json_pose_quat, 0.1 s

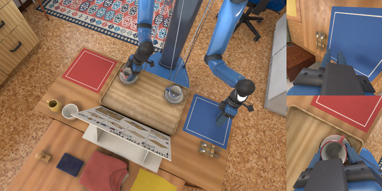R 449 -156 45, 26 -33 -91, -79 -61 0, 71. L 529 401 88, 50 -1 -87, -87 0 -50, 24. Base. Camera 937 87 926, -41 -11 -91, -40 91 7
{"right": {"position": [0.449, -0.156, 0.045], "rotation": [0.094, 0.877, -0.429, 0.195], "gripper": 0.071}, "left": {"position": [0.529, 0.401, 0.088], "rotation": [0.181, -0.682, 0.684, -0.184], "gripper": 0.024}, "base": [0.000, 0.000, 0.000]}

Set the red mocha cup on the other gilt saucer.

{"right": {"position": [0.449, -0.156, 0.044], "rotation": [0.094, 0.878, -0.428, 0.193], "gripper": 0.086}}
